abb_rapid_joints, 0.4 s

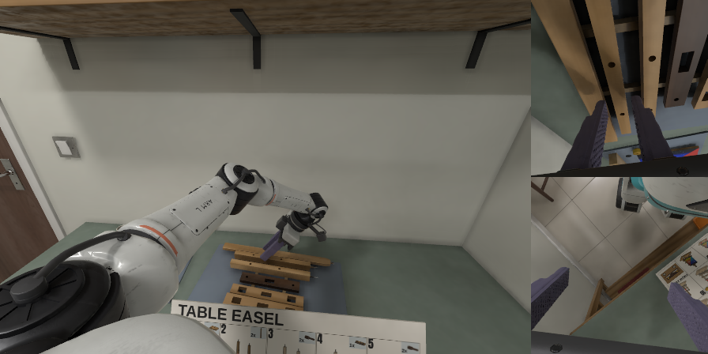R joints 117 42 -61 121 -45 115 -85, 253 -171 1222, 0 0 -100, 0 100 0, 128. L joints 86 41 -124 49 -90 87 -38, 456 549 841, -39 42 -82, -73 -68 1, 32. Torso joints 399. Base. Head 55 25. Camera 123 75 1402, 52 74 -42, 82 -57 0
T_ROB_R: MoveAbsJ [116.6,42.4,-61.0,121.2,-44.7,115.1,-85.1], vmax, fine, tool0;
T_ROB_R: g_MoveTo 128.0;
T_ROB_L: MoveAbsJ [85.6,41.4,-124.3,49.1,-89.8,87.1,-38.2], vmax, fine, tool0;
T_ROB_L: g_MoveTo 31.6;
Set_torso [399.4];
Set_base [0.0,0.0,0.0];
Set_head [55.0,25.0];

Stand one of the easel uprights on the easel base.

T_ROB_L: MoveAbsJ [84.8,41.9,-124.4,49.2,-90.0,86.1,-38.2], vmax, fine, tool0;
